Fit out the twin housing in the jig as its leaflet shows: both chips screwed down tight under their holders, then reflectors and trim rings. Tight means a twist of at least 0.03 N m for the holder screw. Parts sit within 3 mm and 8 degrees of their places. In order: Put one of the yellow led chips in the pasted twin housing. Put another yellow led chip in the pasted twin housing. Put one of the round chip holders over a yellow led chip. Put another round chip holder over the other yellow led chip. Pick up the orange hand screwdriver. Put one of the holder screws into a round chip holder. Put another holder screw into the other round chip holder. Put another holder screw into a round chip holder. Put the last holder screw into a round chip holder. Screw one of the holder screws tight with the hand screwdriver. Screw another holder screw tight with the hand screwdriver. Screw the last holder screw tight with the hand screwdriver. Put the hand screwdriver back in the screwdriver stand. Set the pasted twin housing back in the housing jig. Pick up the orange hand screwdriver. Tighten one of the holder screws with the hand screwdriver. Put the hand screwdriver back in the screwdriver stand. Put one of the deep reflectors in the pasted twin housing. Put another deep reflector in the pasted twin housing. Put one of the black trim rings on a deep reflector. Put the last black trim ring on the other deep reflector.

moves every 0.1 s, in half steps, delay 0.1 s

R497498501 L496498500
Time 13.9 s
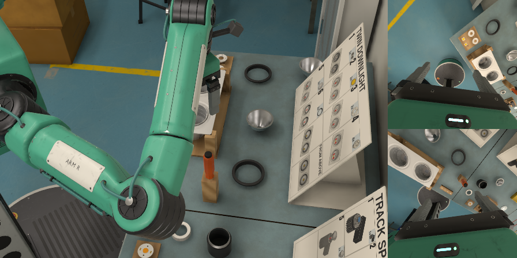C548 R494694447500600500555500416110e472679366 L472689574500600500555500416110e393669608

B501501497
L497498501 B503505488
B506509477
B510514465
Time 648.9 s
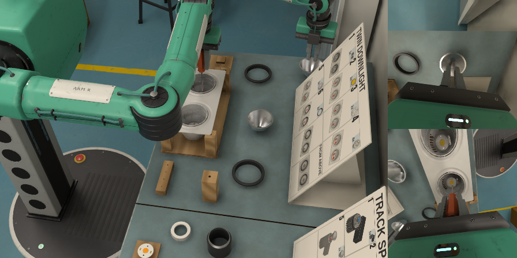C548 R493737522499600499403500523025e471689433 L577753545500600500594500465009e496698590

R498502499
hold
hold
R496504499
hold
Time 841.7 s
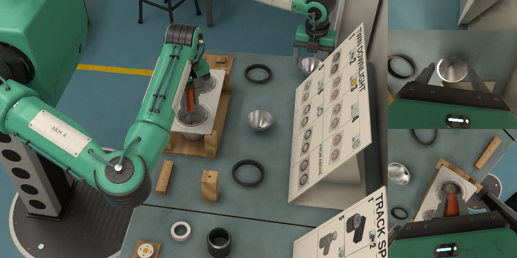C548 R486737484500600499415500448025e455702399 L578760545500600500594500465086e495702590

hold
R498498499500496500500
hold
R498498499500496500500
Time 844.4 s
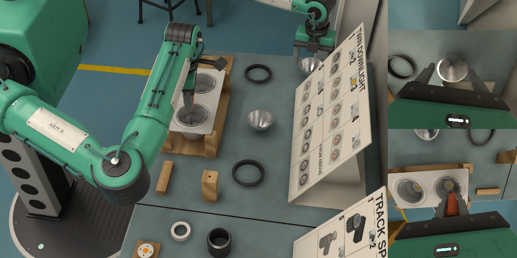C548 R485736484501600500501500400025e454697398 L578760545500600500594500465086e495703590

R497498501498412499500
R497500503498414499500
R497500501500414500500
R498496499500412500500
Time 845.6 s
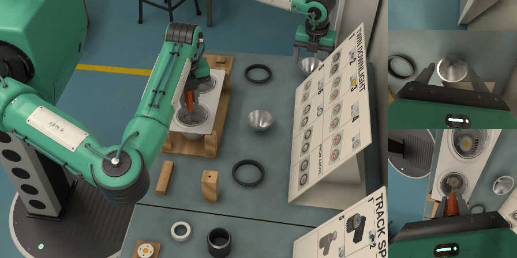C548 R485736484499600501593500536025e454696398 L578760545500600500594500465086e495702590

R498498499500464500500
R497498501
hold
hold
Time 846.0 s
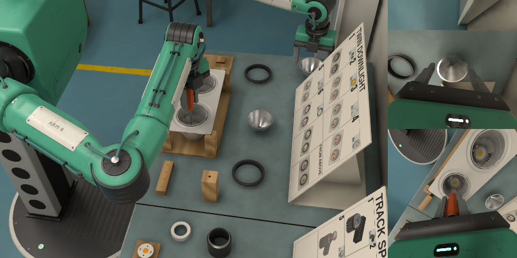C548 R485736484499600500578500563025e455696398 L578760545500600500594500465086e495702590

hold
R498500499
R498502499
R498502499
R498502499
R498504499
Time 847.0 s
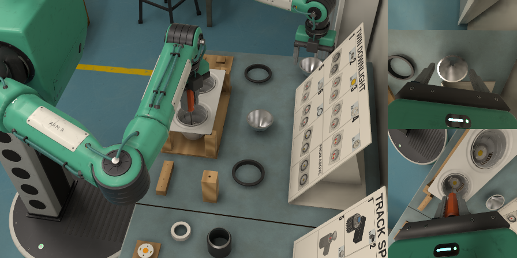C548 R485737484499600500578501563025e455696398 L578760545500600500594500465086e495702590

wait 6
R498506499
R497506501500512500500
R497506501500534500500
R498506499500548500500
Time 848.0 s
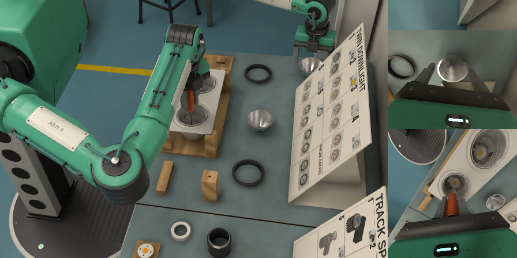C548 R485737484499600500580500560025e455696398 L577760545500600500594500465086e495702590

R497506497503554499500
R496506499501548498500
R498506499500534500500
R500506500499522502500
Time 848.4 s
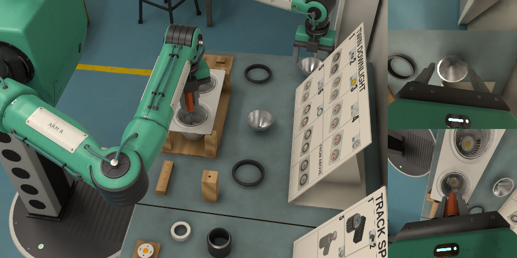C548 R485737484500600501596499529025e454697397 L577760545500600500594500465086e495702590

R497506501500520500500
R498506499500520500500
R498506499500518500500
R498506499500518500500
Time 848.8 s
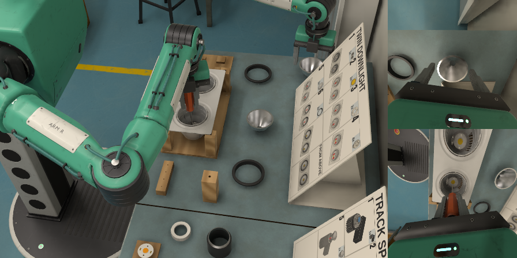C548 R485737484500600501599500514025e454697398 L578760545500600500594500465086e495702589

R498506499500518500500
R498506499500518500500
R498506499500520500500
R498506499500520500500
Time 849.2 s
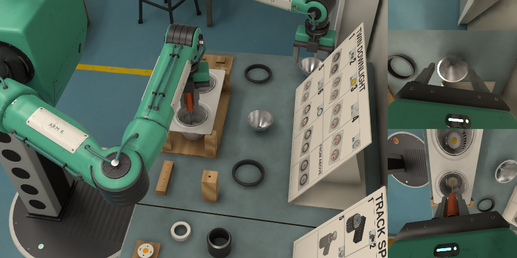C548 R485737484500600501600500501025e454698398 L578760545500600500594500465086e495702589

R498506499500518500500
R498506499500518500500
R497506501498518499500
R497506501498520499500
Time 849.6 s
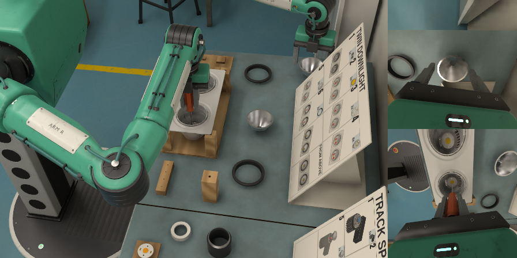C548 R485737484500600501599500488025e454698398 L578760545500600500594500465086e495702589

R498506499500520500500
R498506499500518500500
R498506499500518500500
R498506499500518500500
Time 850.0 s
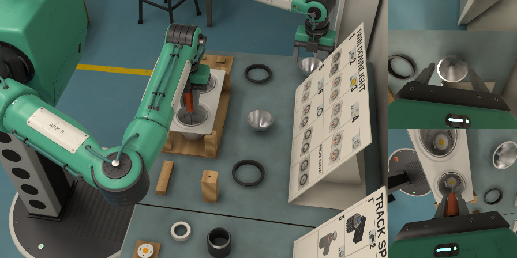C548 R485737484500600500597500475025e454698398 L578760545500600500594500465086e495702589

R498506499500518500500
R498506499500520500500
R498506499500520500500
R498508499500518500500
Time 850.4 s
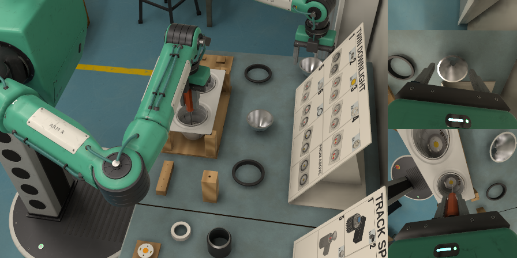C548 R485737484500600500592500462025e454698398 L578760545500600500594500465086e495702589

R498506499500518500500
R498506499500526500500
R498506499500542500500
R498508499500552500500
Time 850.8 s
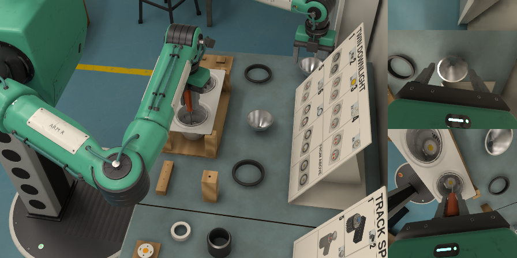C548 R486737484500600501586500448025e454699398 L578760545500600500594500465086e495702589

R497508501498554499500
R497506501498556499500
R498506499500556500500
R496506499501554498500
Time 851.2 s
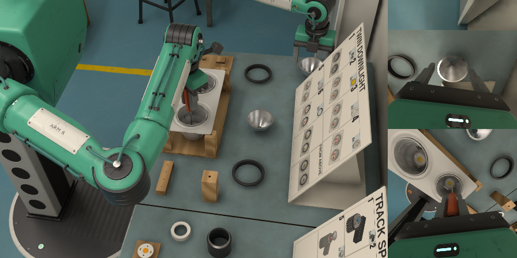C548 R485737484500600500560500420025e455699398 L577760545500600500594500465086e495702589

R496506499501556498500
R496506499500556500500
R498506499499556502500
R496506499500556500500
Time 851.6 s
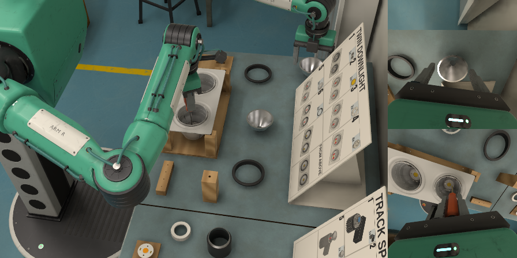C548 R485737484501600500524500403025e454700398 L577760545500600500594500465086e495702589

R496506499500556500500
R496508499500556500500
R498506499499556502500
R498506499499554502500
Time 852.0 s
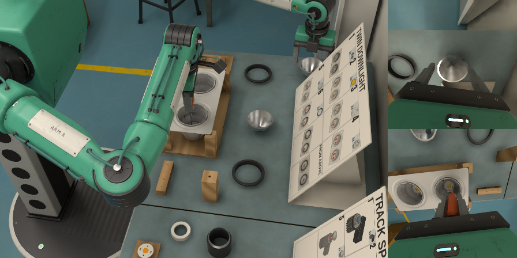C548 R485737484501600500484500401025e454701398 L578760545500600500594500465086e495702590

R496508499500554500500
R498508499500556500500
R496506499500556500500
R497506501498556499500
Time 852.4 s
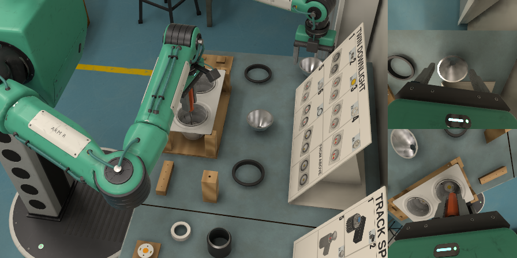C548 R485737484501600500447501415025e454702399 L577760545500600500594500465086e495702590

R497506501498554499500
R500502500499542502500
R498496499500516500500
R498496499500498500500
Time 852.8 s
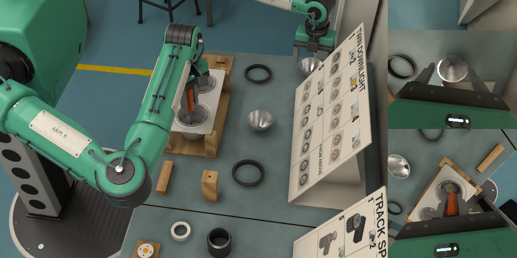C548 R486737484500600499420500440025e455703399 L578760545500600500594500465086e495702589

R498496499500492500500
R496496500500492500500
R496494500
R497494501
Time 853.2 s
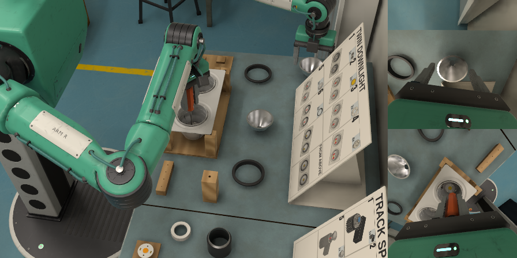C548 R485736484500600499422500437025e455703399 L578760545500600500594500465086e495702590

R500494500
R498494499
hold
hold
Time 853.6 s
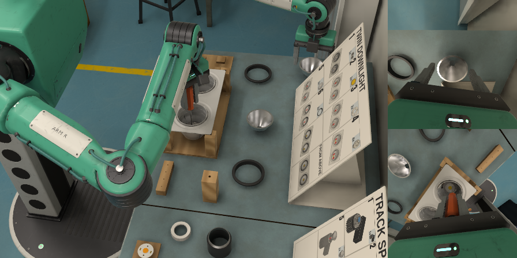C548 R485736484500600499422500437025e455703399 L578760545500600500594500465086e495702590

hold
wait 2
Re501490498
hold
R498498499500480500500e498466493
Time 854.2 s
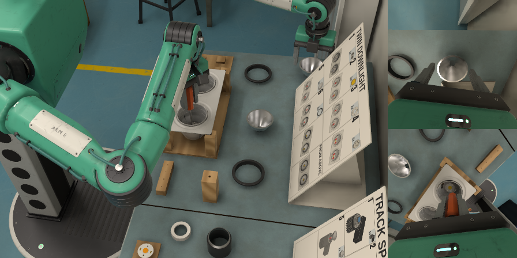C548 R485735484501600499422500437025e455702399 L578760545500600500594500465086e495702590

R498498499500446500500e498446489
R497496501500422500500
R497498501500414500500e499490497
R499496502500414500500
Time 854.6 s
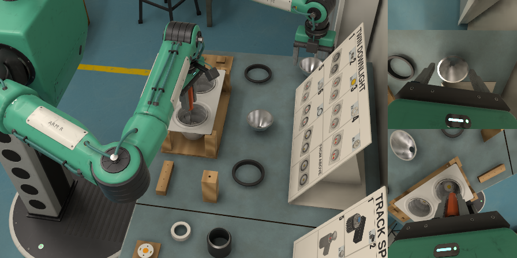C548 R485735484501600499455500411025e455694398 L578760545500600500594500465086e495703590

R496500499500414500500
R496502499500414500500
R500498500500414500500
R498498499500414500500
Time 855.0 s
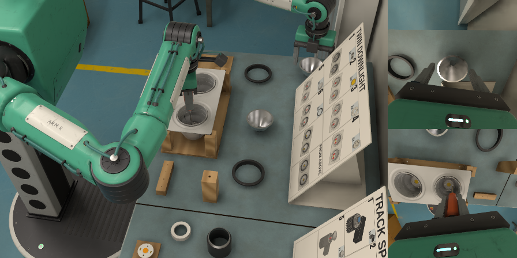C548 R485736484501600500516500401025e454694397 L578760545500600500594500465086e495702590

R498496499500412500500e500496500
R498498499500412500500
R498498499500414500500
R497498501500412500500
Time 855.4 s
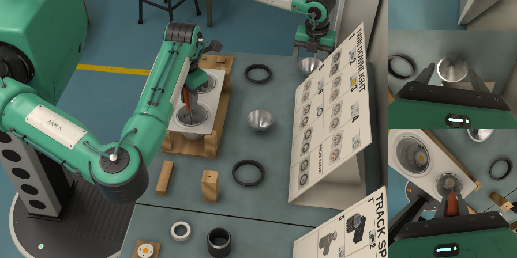C548 R485736484500600501572500431025e454694397 L578760545500600500594500465086e495702590

R498498499500412500500
R498498499500412500500
R498498499500412500500e500496500
R497498501500412500500
